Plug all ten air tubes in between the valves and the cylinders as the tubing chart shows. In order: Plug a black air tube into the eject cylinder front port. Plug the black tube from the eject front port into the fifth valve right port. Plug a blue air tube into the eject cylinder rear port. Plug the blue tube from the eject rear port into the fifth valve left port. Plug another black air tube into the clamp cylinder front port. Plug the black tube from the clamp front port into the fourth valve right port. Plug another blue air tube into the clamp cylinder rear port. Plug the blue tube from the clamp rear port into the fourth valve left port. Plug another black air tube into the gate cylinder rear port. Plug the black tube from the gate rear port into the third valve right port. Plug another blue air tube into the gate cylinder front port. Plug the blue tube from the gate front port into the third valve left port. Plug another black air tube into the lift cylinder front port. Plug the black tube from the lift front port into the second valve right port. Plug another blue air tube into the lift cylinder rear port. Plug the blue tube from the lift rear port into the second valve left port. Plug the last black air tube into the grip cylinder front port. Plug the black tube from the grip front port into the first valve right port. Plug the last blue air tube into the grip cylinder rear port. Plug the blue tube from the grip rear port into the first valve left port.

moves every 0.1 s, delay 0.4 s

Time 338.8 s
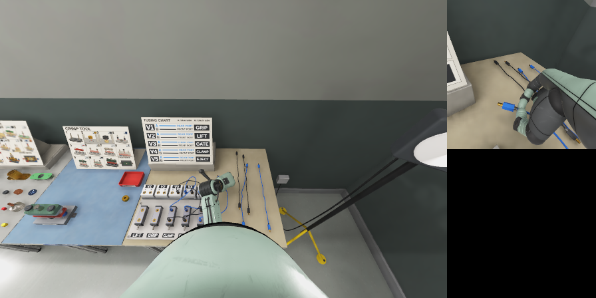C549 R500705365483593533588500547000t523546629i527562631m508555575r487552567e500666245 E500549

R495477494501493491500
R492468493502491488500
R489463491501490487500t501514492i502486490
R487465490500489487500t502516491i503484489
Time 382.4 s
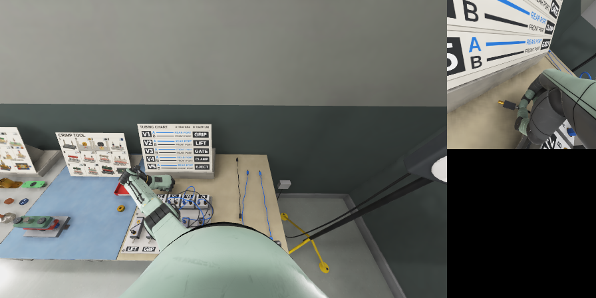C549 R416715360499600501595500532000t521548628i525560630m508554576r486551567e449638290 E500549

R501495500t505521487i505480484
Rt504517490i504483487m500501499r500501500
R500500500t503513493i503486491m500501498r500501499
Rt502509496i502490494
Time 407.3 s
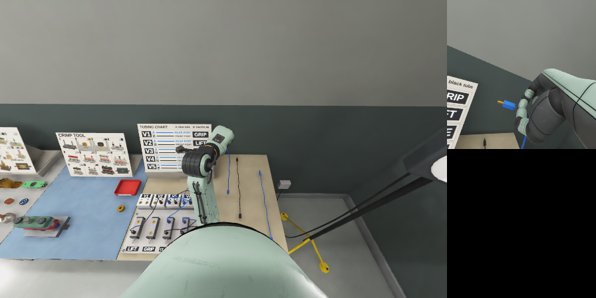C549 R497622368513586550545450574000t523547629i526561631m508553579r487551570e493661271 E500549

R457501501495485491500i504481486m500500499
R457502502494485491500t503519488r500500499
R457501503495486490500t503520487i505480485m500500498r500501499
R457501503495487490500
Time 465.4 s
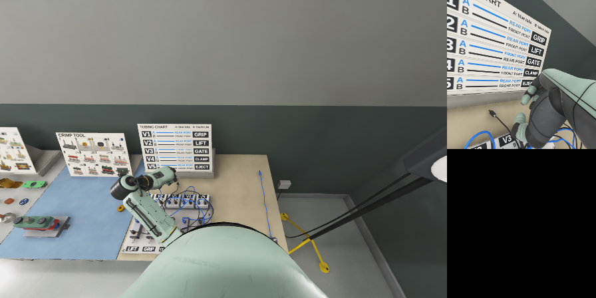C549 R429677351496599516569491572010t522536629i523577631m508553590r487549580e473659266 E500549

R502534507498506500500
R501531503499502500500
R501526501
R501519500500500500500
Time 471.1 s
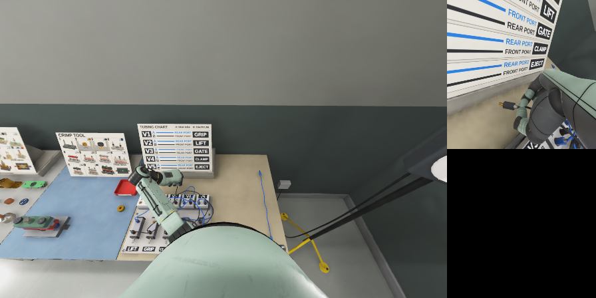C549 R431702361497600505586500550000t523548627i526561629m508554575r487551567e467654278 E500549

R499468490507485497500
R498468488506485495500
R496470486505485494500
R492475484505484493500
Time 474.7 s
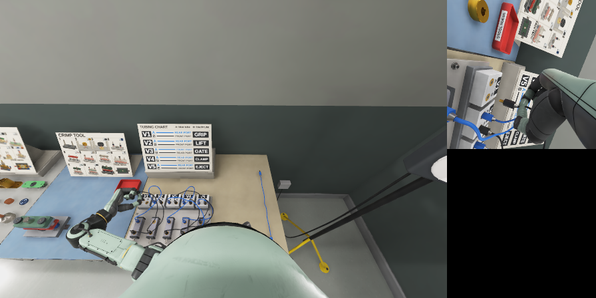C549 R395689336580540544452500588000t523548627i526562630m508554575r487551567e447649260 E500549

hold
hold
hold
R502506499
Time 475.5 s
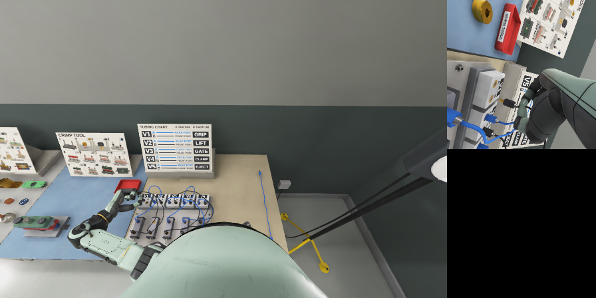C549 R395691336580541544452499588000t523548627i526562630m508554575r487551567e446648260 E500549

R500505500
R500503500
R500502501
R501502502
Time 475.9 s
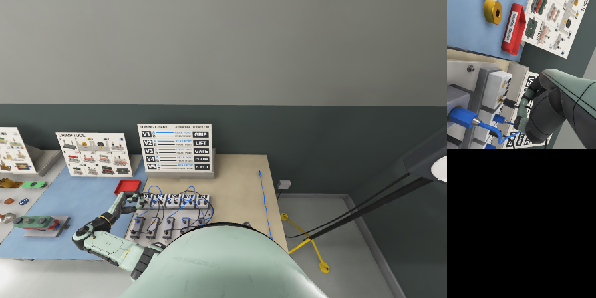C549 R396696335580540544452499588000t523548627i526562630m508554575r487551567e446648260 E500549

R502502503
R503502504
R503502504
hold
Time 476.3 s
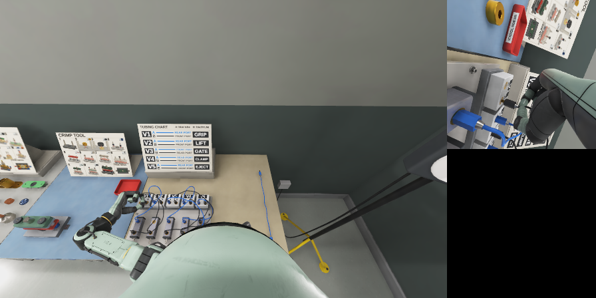C549 R396697336580541544452499588000t523548627i526562630m508554575r487551567e446648260 E500549

R502502501
hold
hold
R500503501
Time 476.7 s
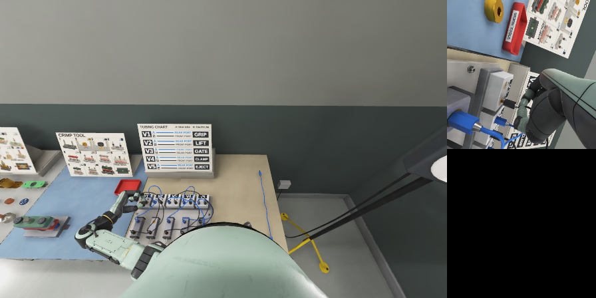C549 R396697337580541544452499588000t523548627i526562630m508554575r487551567e446648260 E500549

R500504501
R501507500
R501509500
R501509500
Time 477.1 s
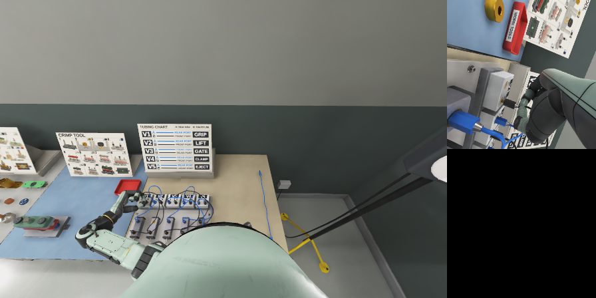C549 R397697337580541544452499588000t523548627i526562630m508554575r487551567e446648261 E500549

R501509500
hold
hold
hold
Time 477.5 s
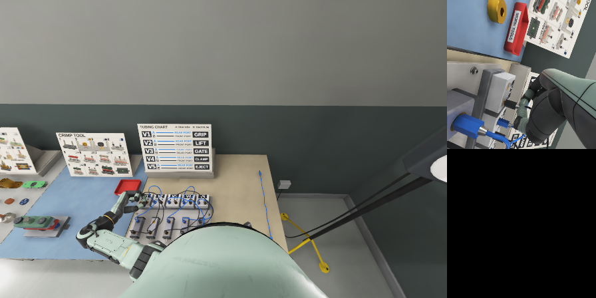C548 R396699338580541544452499588000t523548627i526562630m508554575r487551567e445648261 E500549

R501506500
R501507501
hold
R501506500
R501504500
R501502500
R501501500
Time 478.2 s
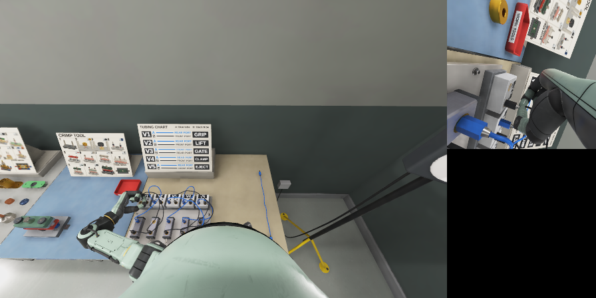C548 R396699338580541544452499588000t523548627i526562630m508554575r487551567e444647261 E500549

R501500500
R501500500
hold
hold
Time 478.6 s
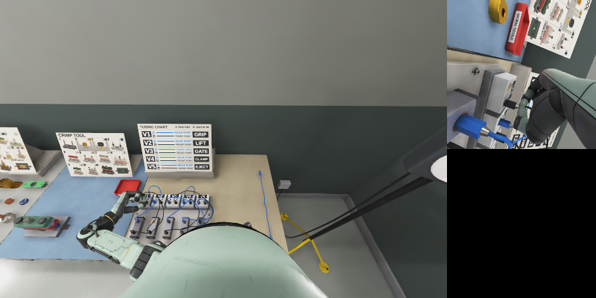C549 R396699337580541544452499588000t523548627i526562630m508554575r487551567e445648261 E500549

Rt502518490i504482488m500500501r500500501
Rt500506496i501495495m500499506r500498505
Rt499493501i499509500m500499507r500497509
Rt499488502i498514501m500499507r500500509
Rt500486503i498515502r500499507
Rm500500503r500499505
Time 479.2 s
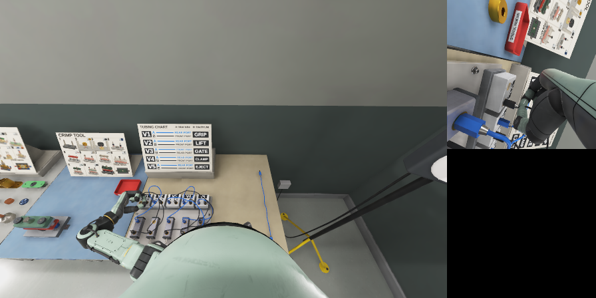C549 R397699337580541544452499588000t523548627i525562630m508554576r487551567e446648261 E500549

Rt500497500i500503500m500500506
Rt500501500i500499500r500500501
hold
Rt500501500
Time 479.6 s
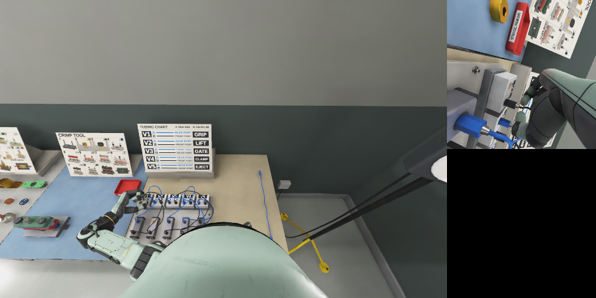C549 R397699337580541544452499588009t522536629i524576631m508553584r487549578e446648261 E500549

R499499500
R497498499
R494495497
R490491494
R487484493500500501500
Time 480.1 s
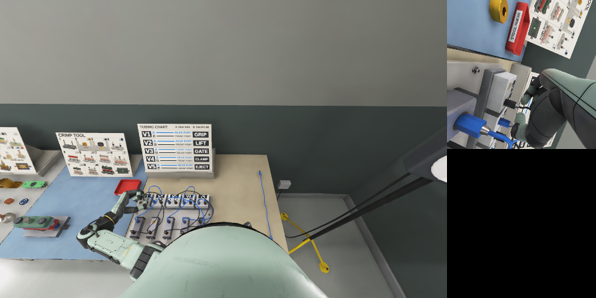C549 R397699337580540544452499588010t522536629i523577631m508553589r487548580e446648261 E500549

R486477492500500502500
R488473493501500505500
R493472495502501509500
R498473498502501512500
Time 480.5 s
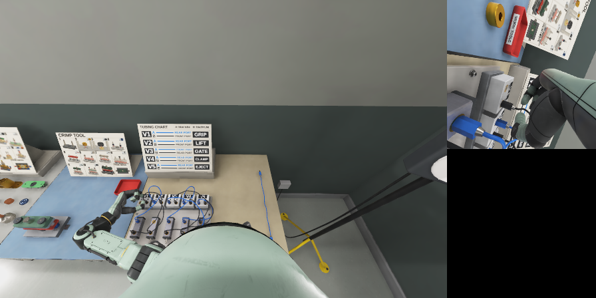C549 R394697336580540544452499588009t522536629i523577631m508553589r487548580e443646260 E500549

R500475500502501515500
R502476501503501516500
R503476502503501517500
R505475504503502517500
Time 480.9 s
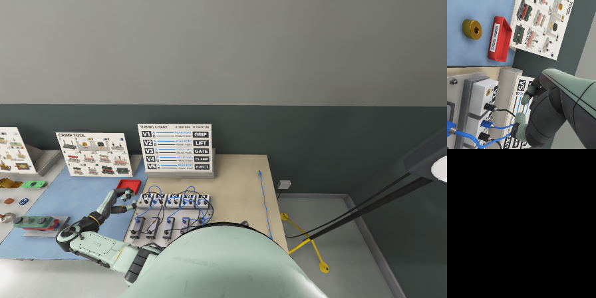C549 R389686333576546545452494588009t522536629i523577631m508553589r487549580e444647259 E500549

R507473505503502517500
R512475507503502517500
R519479510503504517500
R528483513503506517500
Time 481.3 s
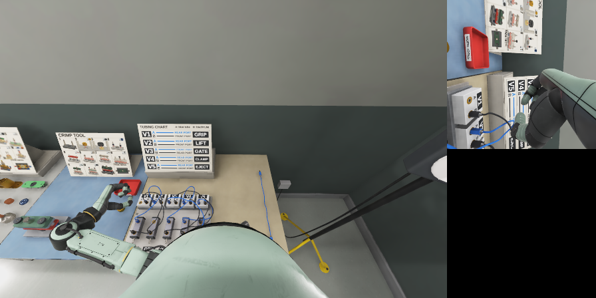C549 R389675333563563546457479588009t522536629i523576631m508553589r487549580e451651257 E500549

R537486515503506516500
R543488517502507515500
R547490519502509515500
R548492519502510514500
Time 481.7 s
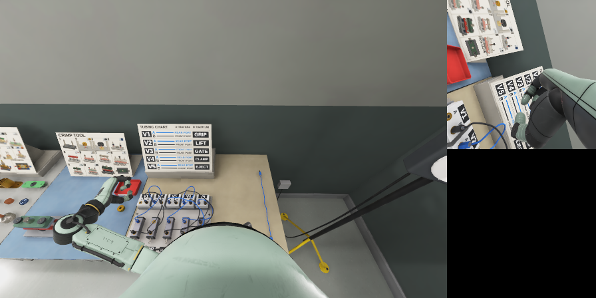C549 R393665337546576547468465588009t522536629i523576631m508553589r487549580e458655257 E500549

R549495518503510513500
R549498517502510512500
R550502516502510510500
R551504516501511509500
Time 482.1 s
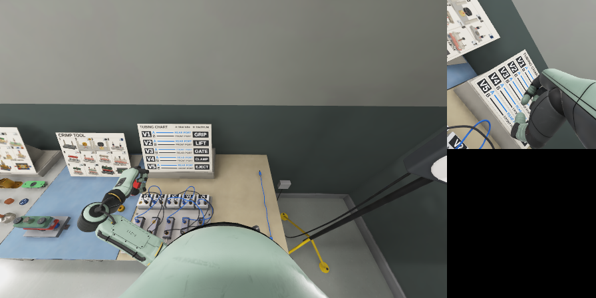C549 R411660344530584545488457589009t522536629i523576631m508553589r487549580e471660257 E500549

R551506515501512509500
R551506515501513508500
R551506515501513508500
R551506515502513508500
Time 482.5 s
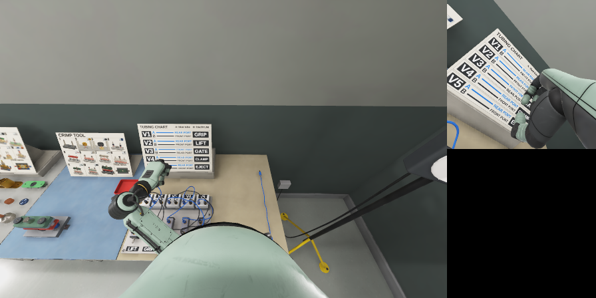C549 R433659351520588543510454588009t522536629i523577631m508553589r487549580e484664255 E500549

R551507514502514507500
R550509513501514507500
R550512512501514507500
R550514511501514506500
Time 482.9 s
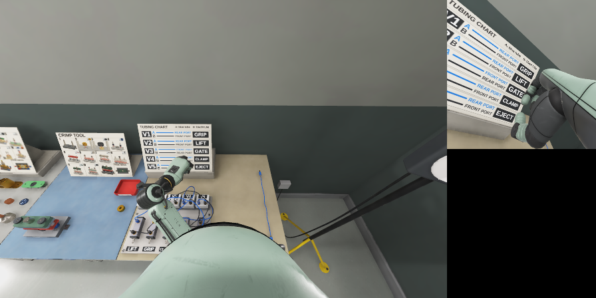C549 R455661358515590541533457584009t522536629i523576631m508553589r487549580e492665252 E500549

R550514510500515506500
R550513510500515506500
R549514510501515506500
R549514510502515506500
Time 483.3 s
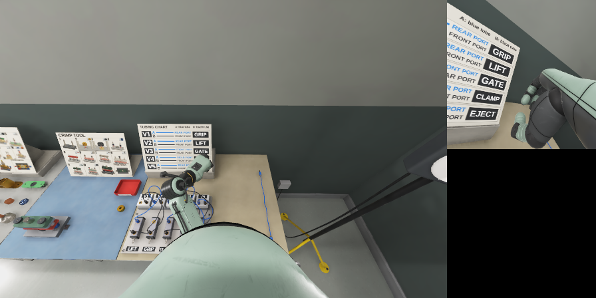C549 R478665364512591539554461574009t522536629i523576631m508553589r487549580e497665250 E500549

R549513511502515507500
R549513511501515507500
R549514511501515506500
R550514512502515506500
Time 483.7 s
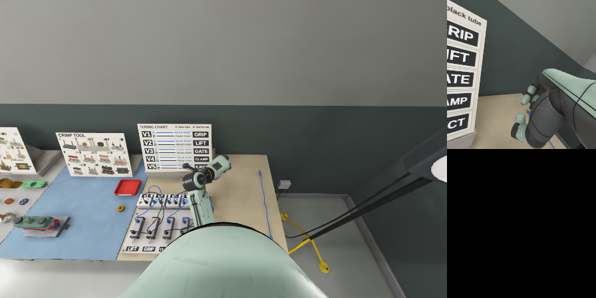C549 R500672368511592537573468560009t522536629i523576631m508553589r487549580e498665250 E500549

R550514512503515506500
R549515511502515506500
R549514510502515506500
R548515511502514506500
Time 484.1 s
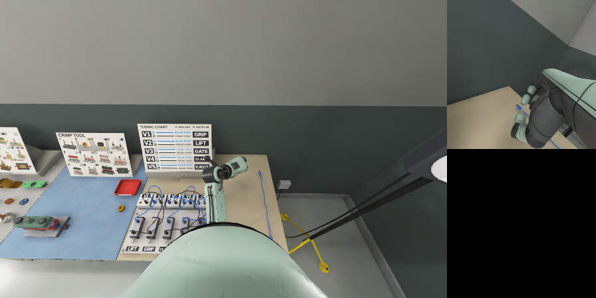C549 R522678372508593537588476541009t522536629i523576631m508553589r487549580e500665255 E500549

R547517511502513506500
R540521509501512507500
R530527507499510507500
R519534505498507505500
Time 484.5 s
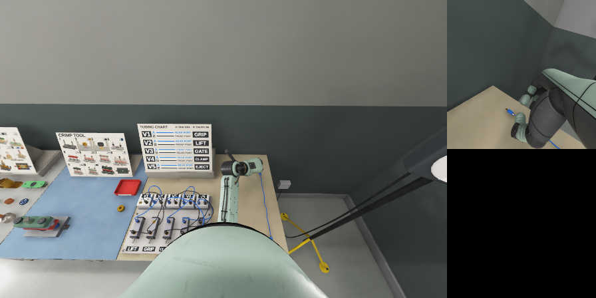C549 R544684377506592539597485519009t522536629i523576631m508553589r487549580e503664263 E500549

R509540502498504503500
R502540501499502502500
R499535500
R499525500
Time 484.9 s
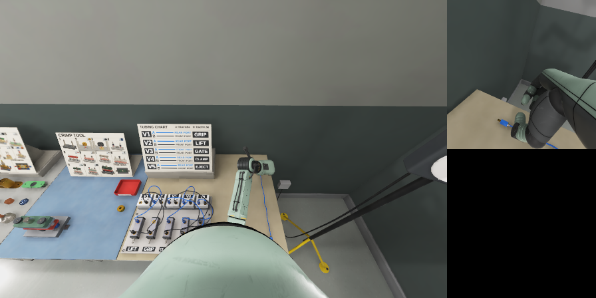C549 R562694380503592539600496502009t522536629i523576631m508553589r487549580e508661272 E500549

R499516500
R500508500
R500503499
hold
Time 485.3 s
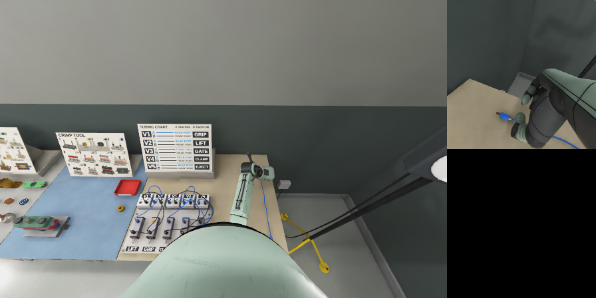C549 R564710381501593537600500497009t522536629i523576631m508553589r487549580e510661274 E500549

hold
hold
R500506502
R500511504500499500500
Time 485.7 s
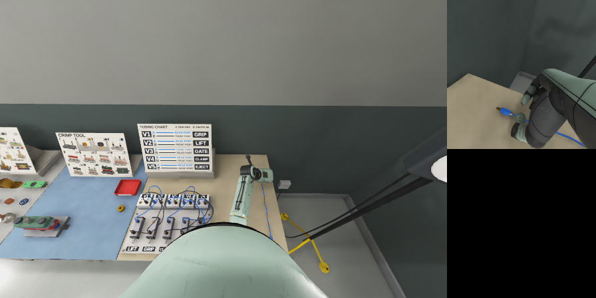C549 R564715381501593537600500498009t522536629i523576631m508553589r487549580e509661273 E500549

R500515505
R501516504
R501514503500499500500
R500510501
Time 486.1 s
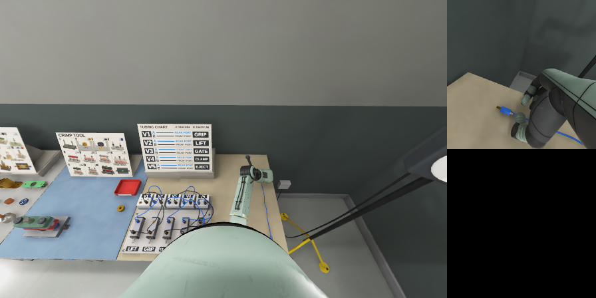C549 R564717381501593537600500498009t522536629i523576631m508553589r487549580e510661274 E500549

R500507499
R500504500
R500503500
hold
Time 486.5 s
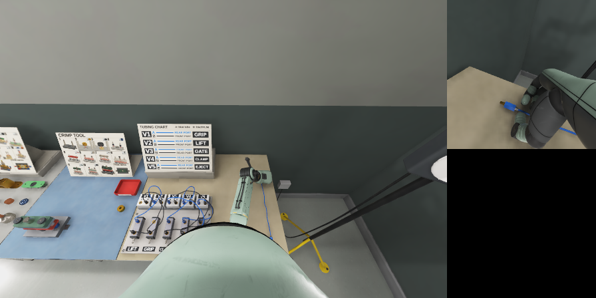C549 R564723383500593537600500499009t522536629i523576631m508553589r487549580e510660276 E500549

hold
Rt500502500i500496500
R500503499t500503500i501495500
Ri501495500
Rt500503500i501495500
Ri500495500
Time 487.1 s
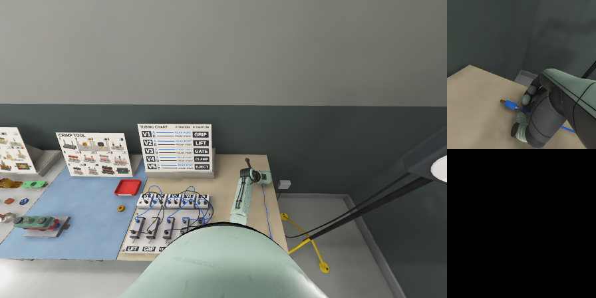C549 R564724383500593537600500499009t522536628i523576631m508553589r487549580e510660276 E500549

Ri500495500
R500502499t499503501i500495500
R500501499t499503501i500495500
Rt499504501
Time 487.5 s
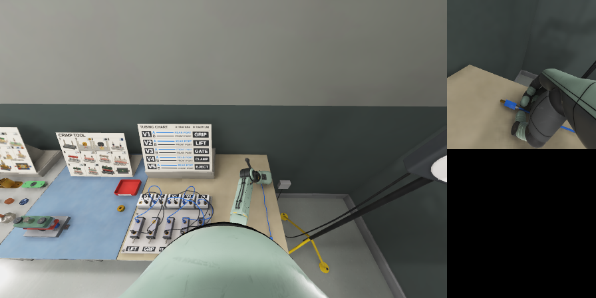C549 R564724383500593537600500499004t523539628i525571631m508553589r487549580e510660276 E500549

Rt500504500i501495499
Rt500504500i501495499
Rt500504500
Rt499500499i500499499
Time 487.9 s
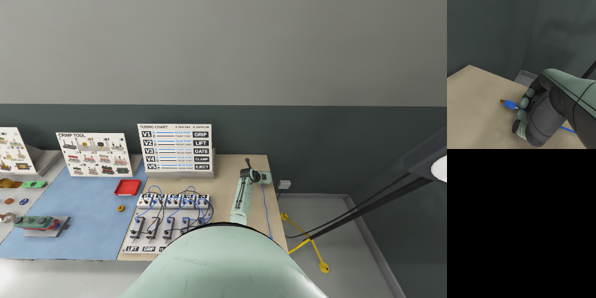C549 R564724383500593537600500499000t523542628i525565631m508553589r487549580e510660276 E500549

R500502500t501510495i502491494m500500498r500500498
Rt502518490i504483488m500500496r500500496
Rt503523486i504479484
Rm500500496r500500496
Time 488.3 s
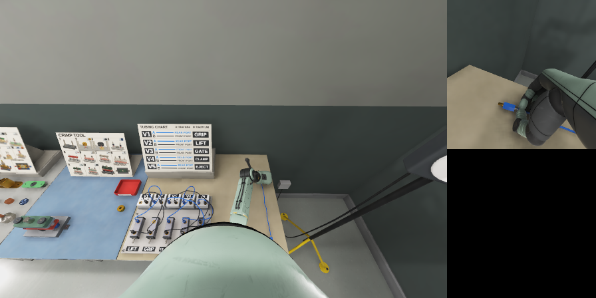C549 R564724383500593537600500499000t523544629i525562631m508553589r487549580e510660276 E500549

Rt503522487i504480485m500500496r500500497
Rm500500496r500500497
R500500500m500500496r500501497
R500499500t503522487m500500496r500501497
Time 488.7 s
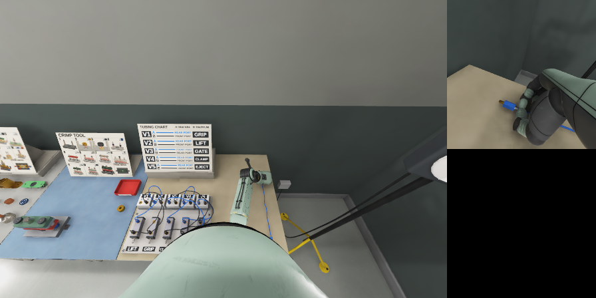C549 R564724383500593537600500499000t523546628i526561630m508553586r487549576e510660276 E500549

R500497500t503521488i504481486r500501497
R500494501t502517491i503484490m500500497r500501497
R500489502501499499500t501513493i502488492m500500497r500501497
R500484503501498499500t501511494i502489493m500501497r500501497
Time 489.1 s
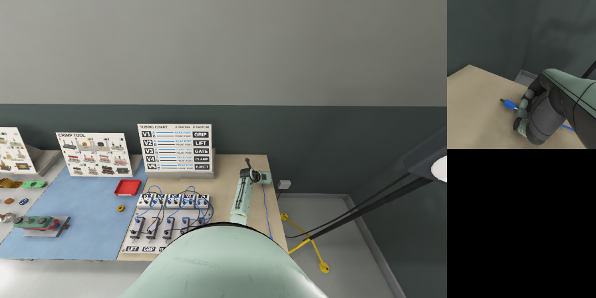C549 R564724383500593537600500499000t523546628i526561630m508553581r487549572e510660276 E500549

R500481503501497499500r500501498
R500477505501497498500m500501499r500501499
R500472507501496497500
R500467508502495496500
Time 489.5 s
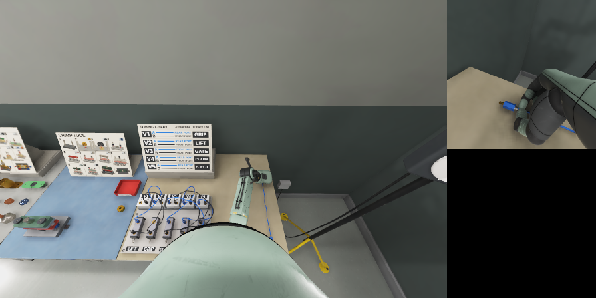C549 R564722383501593538600499500000t522546629i526561631m508553577r487550569e510660276 E500549

R499464509502495496500
R499460511501494496500t502513493i502487491
R500456513501493496500t502512494i502488492
R499454514501493495500
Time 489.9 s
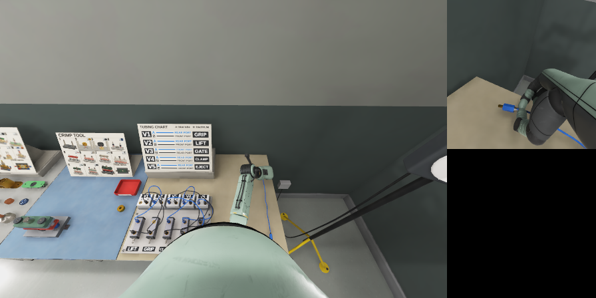C549 R564711385502592539600496505000t522546629i526562631m508554575r487552567e510660275 E500549

R499453514501493494500
R498452515501492494500
R497453513501492494500
R497455510500492494500
